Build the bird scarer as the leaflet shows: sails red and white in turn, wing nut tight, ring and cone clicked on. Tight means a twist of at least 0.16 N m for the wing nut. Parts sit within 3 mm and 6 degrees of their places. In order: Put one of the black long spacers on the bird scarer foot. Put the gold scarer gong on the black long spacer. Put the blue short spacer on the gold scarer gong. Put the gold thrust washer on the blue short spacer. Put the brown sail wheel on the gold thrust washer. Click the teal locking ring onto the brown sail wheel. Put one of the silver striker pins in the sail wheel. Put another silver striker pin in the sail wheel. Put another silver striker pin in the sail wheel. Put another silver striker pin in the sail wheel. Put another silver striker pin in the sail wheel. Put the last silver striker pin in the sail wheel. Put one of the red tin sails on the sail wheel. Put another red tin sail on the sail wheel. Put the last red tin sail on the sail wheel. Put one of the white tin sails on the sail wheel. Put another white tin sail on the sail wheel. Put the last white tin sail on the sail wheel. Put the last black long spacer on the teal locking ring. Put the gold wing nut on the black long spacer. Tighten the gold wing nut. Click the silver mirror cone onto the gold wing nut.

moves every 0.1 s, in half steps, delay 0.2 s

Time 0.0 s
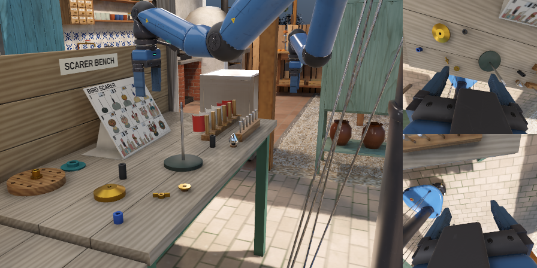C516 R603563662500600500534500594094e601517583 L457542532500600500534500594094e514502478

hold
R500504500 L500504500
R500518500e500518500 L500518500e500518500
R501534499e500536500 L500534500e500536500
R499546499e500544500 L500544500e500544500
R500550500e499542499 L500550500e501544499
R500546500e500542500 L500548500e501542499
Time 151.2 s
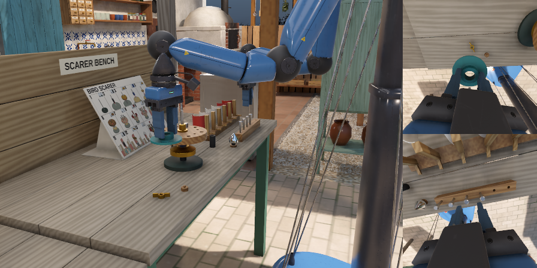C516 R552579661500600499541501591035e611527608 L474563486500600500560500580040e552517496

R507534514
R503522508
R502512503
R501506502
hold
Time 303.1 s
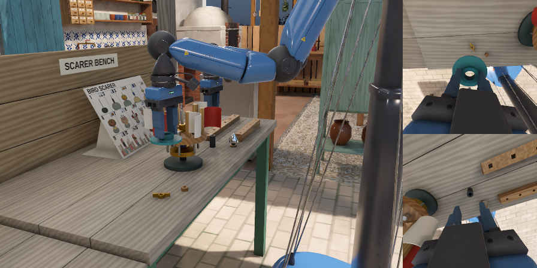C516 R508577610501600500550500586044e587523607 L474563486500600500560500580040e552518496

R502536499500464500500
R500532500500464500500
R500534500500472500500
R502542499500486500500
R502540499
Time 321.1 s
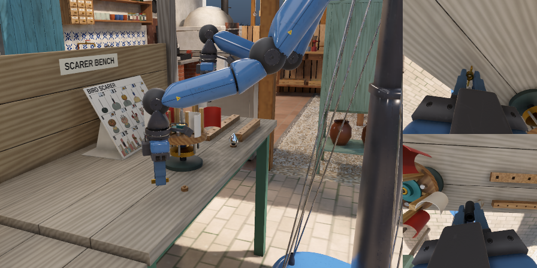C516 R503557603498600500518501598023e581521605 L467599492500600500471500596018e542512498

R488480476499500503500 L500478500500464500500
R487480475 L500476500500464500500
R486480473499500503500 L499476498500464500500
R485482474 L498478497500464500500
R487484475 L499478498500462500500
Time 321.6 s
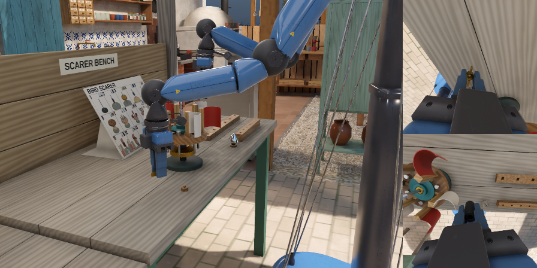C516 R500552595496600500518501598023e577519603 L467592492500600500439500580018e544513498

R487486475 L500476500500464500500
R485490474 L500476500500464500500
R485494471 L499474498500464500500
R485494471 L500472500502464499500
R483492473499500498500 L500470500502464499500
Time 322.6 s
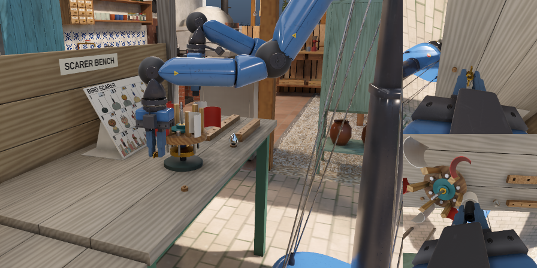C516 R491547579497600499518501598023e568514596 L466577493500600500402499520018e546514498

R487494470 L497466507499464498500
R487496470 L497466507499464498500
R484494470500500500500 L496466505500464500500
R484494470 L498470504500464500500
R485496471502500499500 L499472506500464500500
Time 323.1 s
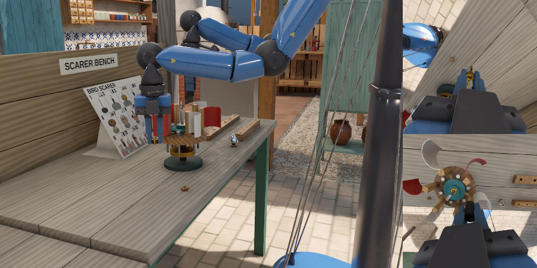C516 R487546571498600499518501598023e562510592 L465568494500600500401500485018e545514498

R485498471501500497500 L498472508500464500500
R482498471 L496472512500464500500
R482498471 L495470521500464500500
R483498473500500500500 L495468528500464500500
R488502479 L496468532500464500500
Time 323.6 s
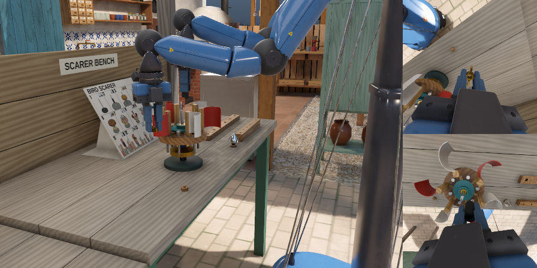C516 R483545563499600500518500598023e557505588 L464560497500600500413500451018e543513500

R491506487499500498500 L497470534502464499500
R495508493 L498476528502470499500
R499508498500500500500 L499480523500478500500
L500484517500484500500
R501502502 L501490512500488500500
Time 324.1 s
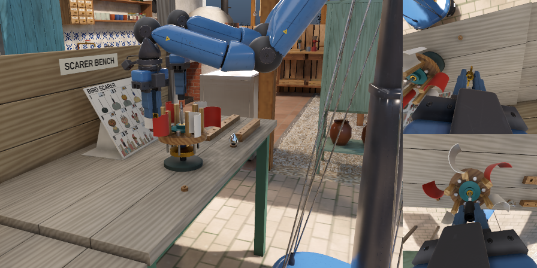C516 R480547559500600500518500598023e555502586 L462553505500600500431500428018e541511503

hold
L501498502
L500498500
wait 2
R502500499
R502502499
R502506499
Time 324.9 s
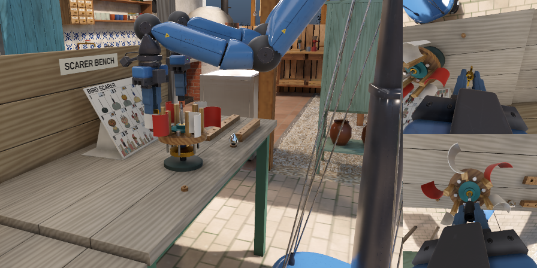C516 R480548559500600500518500598023e555502586 L462552507500600500435500424018e540511503

R502510499
R500512500
R500512500
R500510500
R500510500
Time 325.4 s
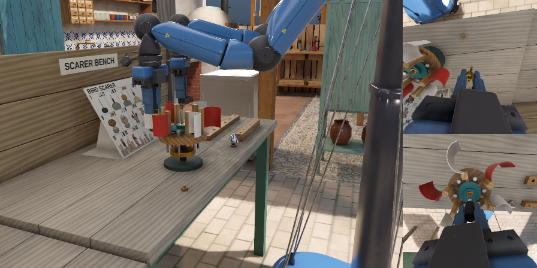C516 R480551559500600500518500598023e555502586 L462552507500600500435500424018e540511503

R501510502
R501510502
R501510502
R501510502
R501510502
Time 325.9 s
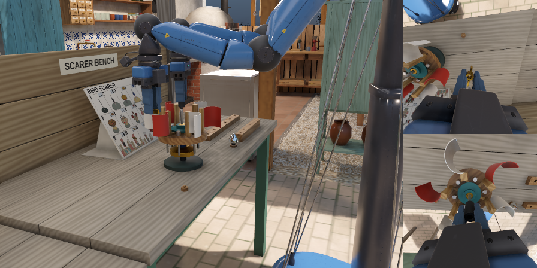C516 R480554559500600500518500598023e555503586 L462552507500600500435500424018e540511503

R500508500
R499508498
R501508497
R502508499
R503508501
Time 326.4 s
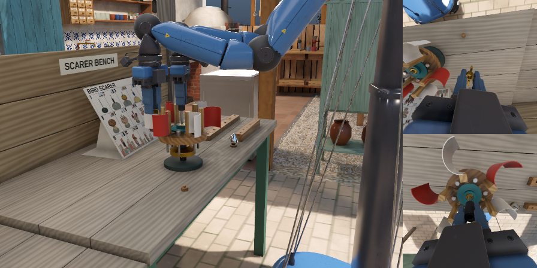C516 R480556559500600500518500598023e556503586 L462552507500600500435500424018e540511503

R501508502
R500510500
R502510499
R502508499
R502510499
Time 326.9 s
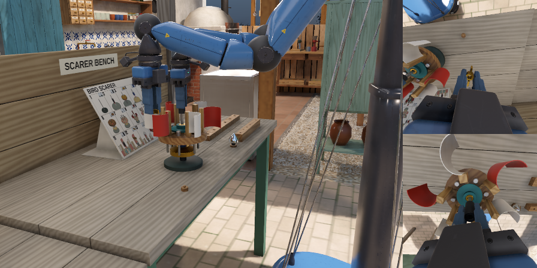C516 R480559559500600500518500598023e556503586 L462552507500600500435500424018e540511503

R500510500
R500510500
R500510500
R502512499
R502510499
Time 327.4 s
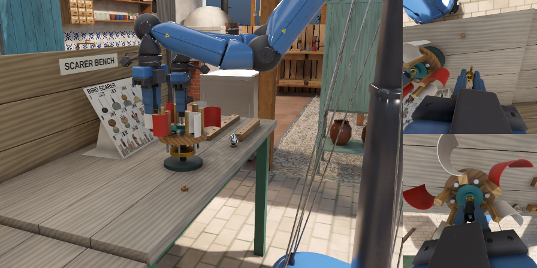C516 R480562559500600500518500598023e556503586 L462552507500600500435500424018e540511503

R502510499
R503512501
R503512501
R501510502
R500510500
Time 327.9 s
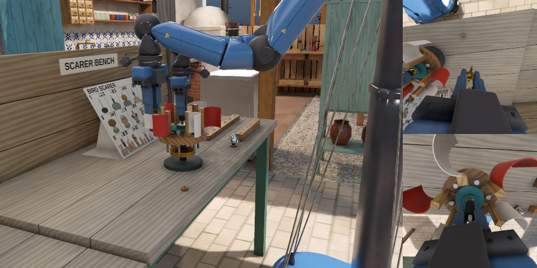C516 R481566559500600500518500598023e556503586 L462552507500600500435500424018e540511503

R501508502
R501506502
R501506502
R501504502
R500504500
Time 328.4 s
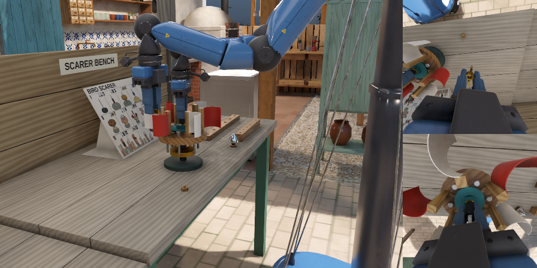C516 R480568559500600500518500598023e556503586 L462552507500600500435500424018e540511503

hold
hold
hold
R501500502500500500521
hold
hold
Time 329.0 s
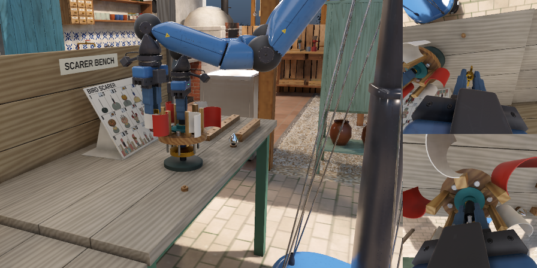C516 R480569559500600500518500598023e556503586 L462552507500600500435500424018e540511503

hold
hold
hold
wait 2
R500494500
R502484499
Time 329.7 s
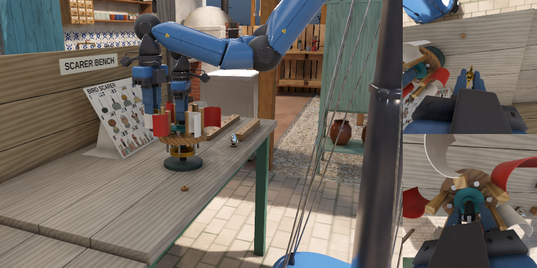C516 R481569559500600500518500598044e556503586 L462552507500600500435500424018e540511503

R502472499
R503458501
R500446500
R497436499
R504440509
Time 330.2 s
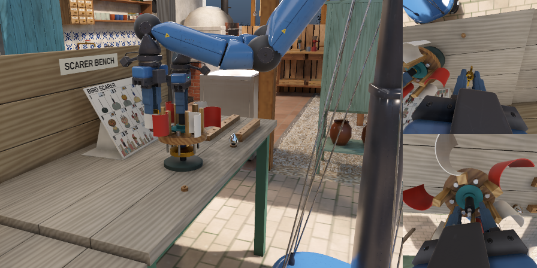C516 R481559559500600500518500598044e556503586 L462552507500600500435500424018e540511503

R519460531502502499500
R530484550502504499500 L503498505
R535504558500504500500 L506498513
R537512564500504500500 L509500523
R536508565 L513500533
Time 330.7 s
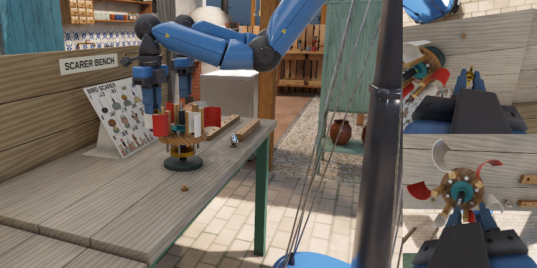C516 R486551569500600500520500598044e561509591 L463552508500600500435500424018e541511504

R536506565502504499500 L516498540
R535510561 L517500546
R537512560499504498500 L523500550
R539512560500504500500 L524498552
R541514559500506500500 L521498551
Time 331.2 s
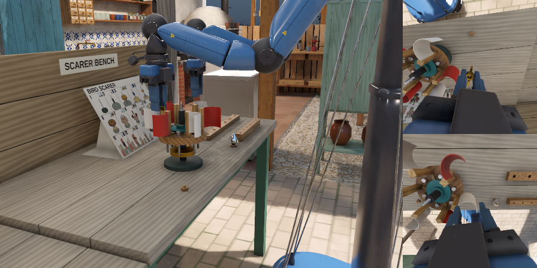C516 R495554587500600500524500597044e571516600 L467552520500600500435500424018e544513508

R543518558502508499500 L521500551
R541522556502508499500 L519500552
R540526555500508500500 L516500552
R537526550500508500500 L516500552
R533520540500506500500 L516500555
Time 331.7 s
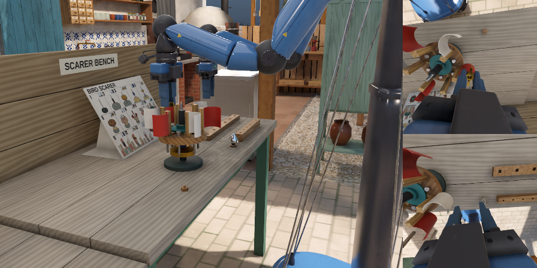C516 R507559603500600500530500595044e584522606 L472552534500600500435500424018e547514514

R526514531502504499500 L517500556
R519510521502504499500 L518498554
R511506512 L518496551
L520496550
R503500501 L520498547
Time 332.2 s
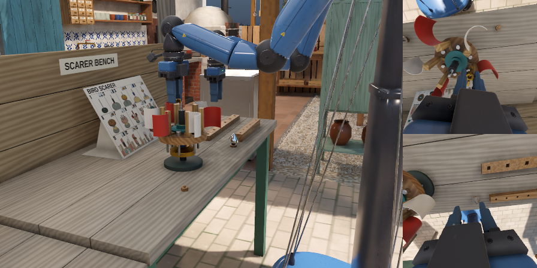C516 R513563611500600500534500594044e590524608 L477551550500600500435500424018e548514519

L516500540
L512502528
L507506514
L502506503
L500504500
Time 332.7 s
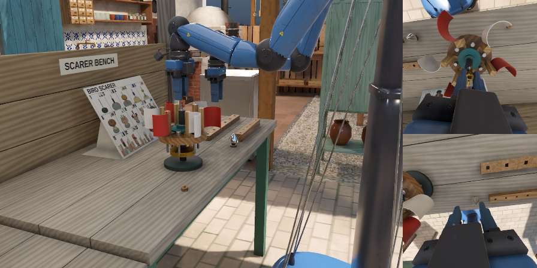C516 R513563611500600500534500594044e590524608 L480552559500600500435500424018e549513523

hold
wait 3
R500500500 L500500500
L499502498
L499502498
L499502498
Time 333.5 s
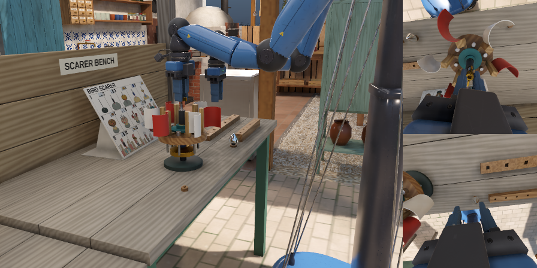C516 R513563611500600500534500594044e590524608 L480553559500600500435500424018e549513523

L502502499
L503502501
L501502502
L500502500
L500502500
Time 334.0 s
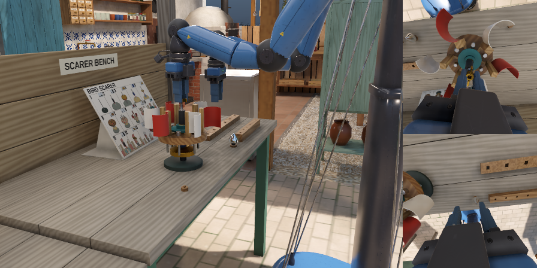C516 R513563611500600500534500594044e590524608 L480554559500600500435500424018e549513523

L500502500
L500504500
hold
L501502497
hold
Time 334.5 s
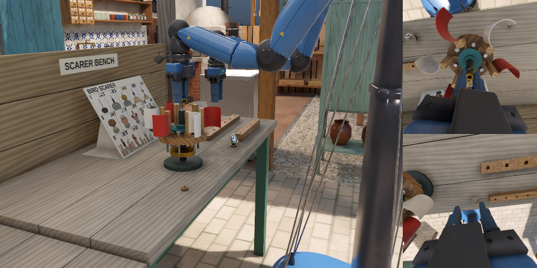C516 R513563611500600500534500594044e590524608 L480555559500600500435500424018e549513523

L499502498
hold
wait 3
L502500499
L502502499
L502504499
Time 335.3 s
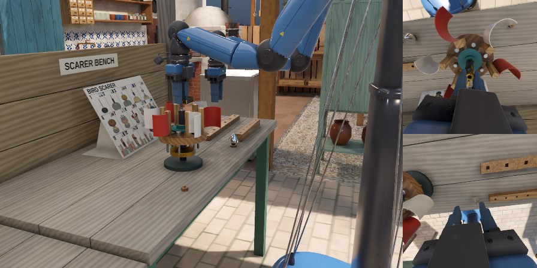C516 R513563611500600500534500594044e590524608 L480555559500600500435500424018e549514523

L502504499
L503504498
L503504498
hold
L501504497
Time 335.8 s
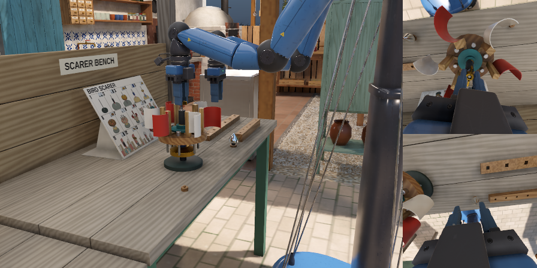C516 R513563611500600500534500594044e590524608 L480556559500600500435500424018e550514523

L501506497
L502504499
L502504499
L502506499
L502506499
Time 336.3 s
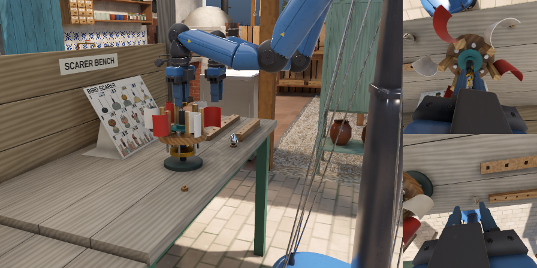C516 R513563611500600500534500594044e590524608 L480557559500600500435500424018e550514523

L502504499
L501504497
L499506498
L501506497
L502498499
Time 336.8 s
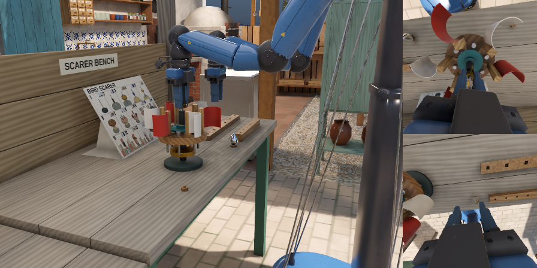C516 R513563611500600500534500594044e590524608 L480559559500600500435500424018e550514523

L501498497
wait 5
L501500497
L501502497
L501504497500512500500
L499504498500530500500
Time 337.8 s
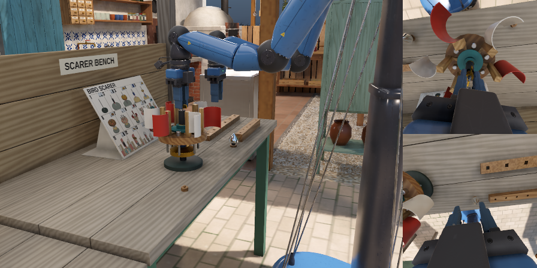C516 R513563611500600500534500594044e590524608 L480559559500600500435500424018e550514522

L501502497500552500500
L501502497500570500500
L501502497500578500500
L501504497500582500500
L499502498500584500500
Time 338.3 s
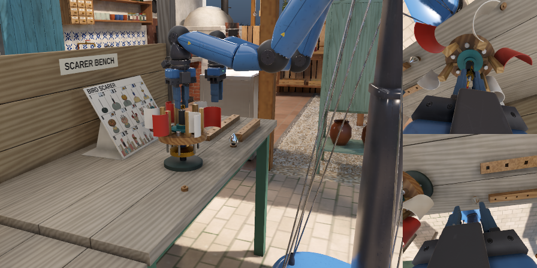C516 R513563611500600500534500594044e590524608 L480559559500600500406500466018e550514522

L499502498500584500500
L499502498500584500500
L499502498500584500500
L499502498500584500500
L498502497500584500500
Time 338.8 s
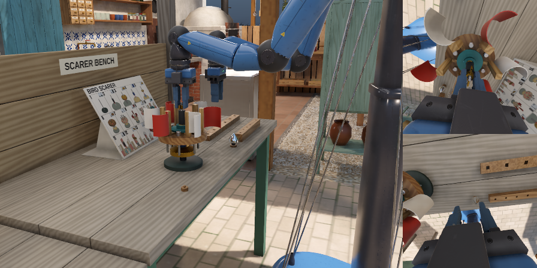C516 R513563611500600500534500594044e590524608 L480559559500600500410500544018e550514523

L498502497500584500500
L499502498501584502500
L499502498501584502500
L499502498500584500500
L499502498500584500500
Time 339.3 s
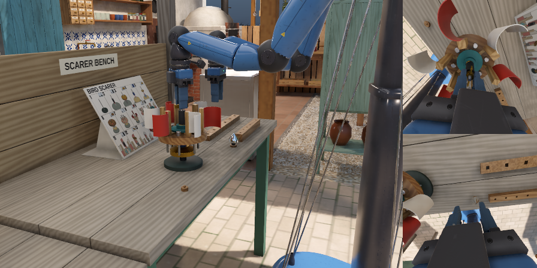C516 R513563611500600500534500594044e590524608 L480559559500600500469500595018e550514522

L499502498500584500500
L499502498500584500500
L499502498500582500500
L499502498501584502500
L499502498501584502500
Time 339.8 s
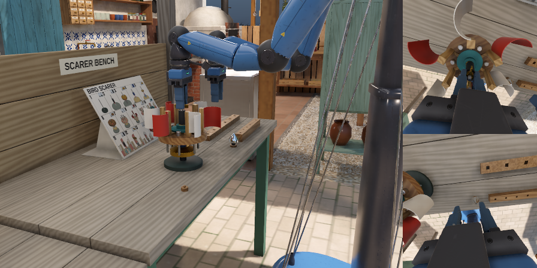C516 R513563611500600500534500594044e590524608 L480559559500600500547500589018e550514523

L499502498500584500500
L499502498500584500500
L499502498500584500500
L499502498500584500500
L499502498500584500500
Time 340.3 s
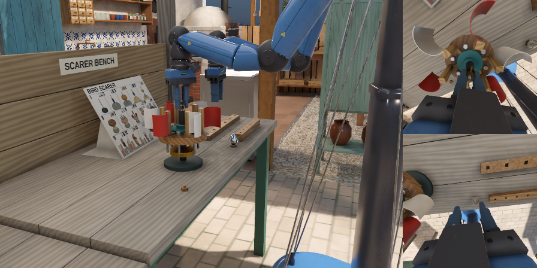C516 R513563611500600500534500594044e590524608 L480559559500600500596500528018e550514522

L499502498500584500500
L499502498500584500500
L499502498500584500500
L499502498500584500500
L499502498500584500500
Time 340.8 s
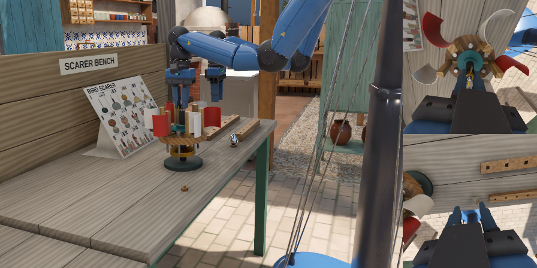C516 R513563611500600500534500594044e590524608 L480559559500600500587500451018e550514523

L499502498501584502500
L499504498501584502500
L499502498500584500500
L499502498500584500500
L499502498500576500500
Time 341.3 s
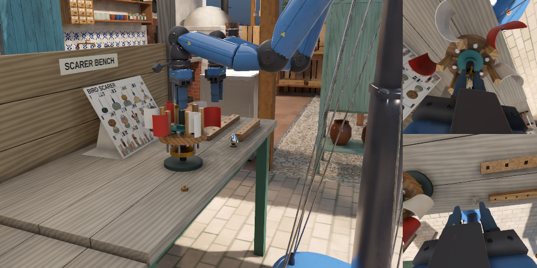C516 R513563611500600500534500594044e590524608 L480559559500600500525500403018e550514523

L499502498500556500500
L499502498500536500500
hold
L499502498500504500500
hold
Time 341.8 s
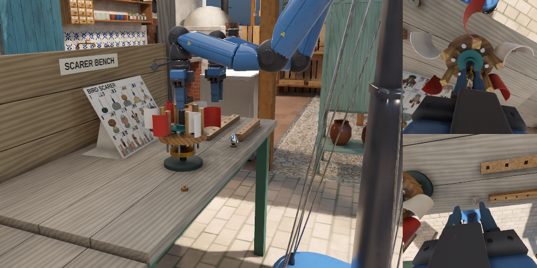C516 R513563611500600500534500594044e590524608 L480559559500600500480500402018e550514523

hold
L500500500
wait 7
L500500500500500500539
hold
hold
hold
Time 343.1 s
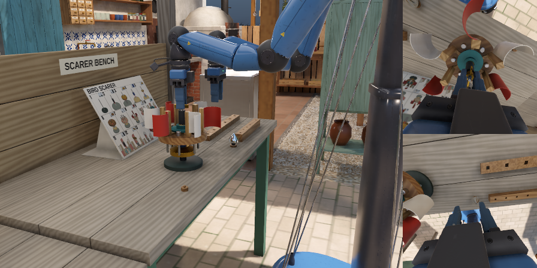C516 R513563611500600500534500594044e590524608 L480559559500600500480500402018e550514523

hold
hold
hold
hold
hold
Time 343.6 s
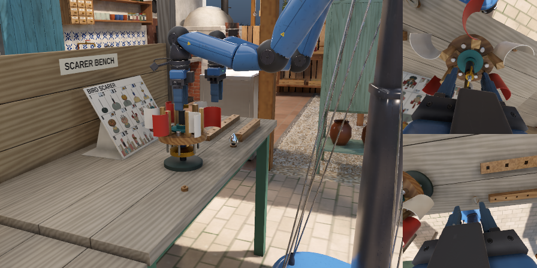C516 R513563611500600500534500594044e590524608 L480559559500600500480500402057e550514523

L500498500500490500500
L500500500500478500500
L500500500500464500500
L500500500500452500500
L500498500500430500500
L500498500500410500500
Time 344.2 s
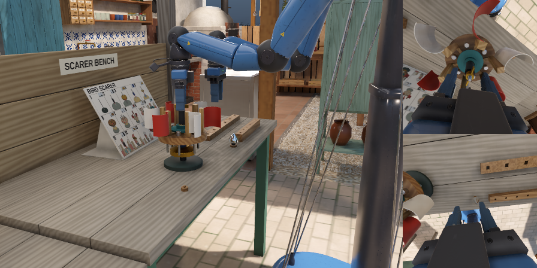C516 R513563611500600500534500594044e590524608 L480559559500600500506500400057e550514523

L500500500500402500500
L502500499500398500500
L502500499500398500500
L500498500500398500500
L500498500500398500500
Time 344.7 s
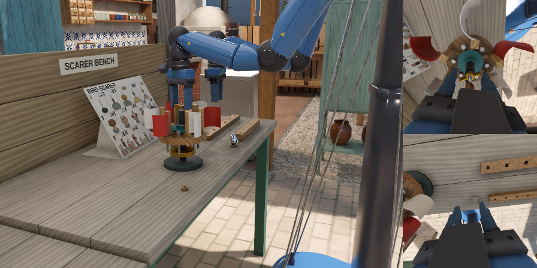C516 R513563611500600500534500594044e590524608 L480559559500600500584500446057e550514522

L500500500500400500500
L500500500500400500500
L501500502500398500500
L501498502500398500500
L502498499500400500500
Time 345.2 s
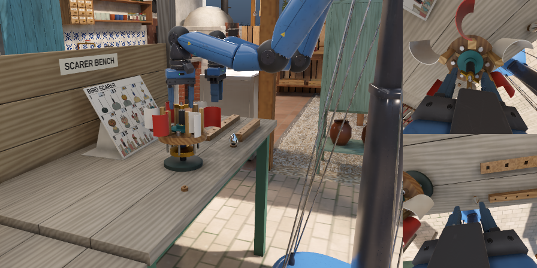C516 R513563611500600500534500594044e590524608 L480559559500600500592500540057e550514523

L502500499500400500500
L500502500502398499500
L500500500502398499500
L501498497500398500500
L502500499500400500500
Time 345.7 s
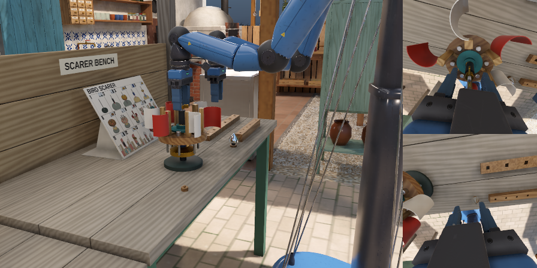C516 R513563611500600500534500594044e590524608 L480559559500600500518500598057e550514522

L500500500500400500500
L500500500500398500500
L500500500500398500500
L500500500500398500500
L500498500500398500500
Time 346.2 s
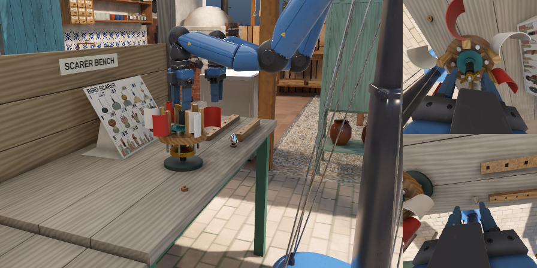C516 R513563611500600500534500594044e590524608 L480560559500600500429500570057e550514523

L500498500502400499500
L500498500500400500500
L502498499500398500500
L502500499500400500500
L500500500500408500500
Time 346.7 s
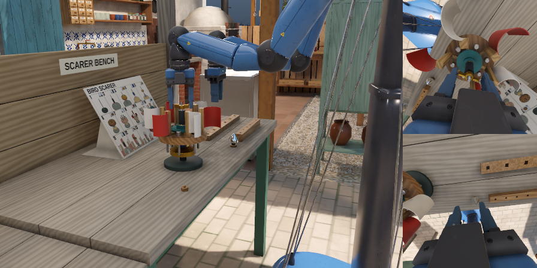C516 R513563611500600500534500594044e590524608 L480559559500600500402500480057e550514523

L500500500500420500500
L500500500500442500500
L500500500500464500500
L501498502500482500500
hold
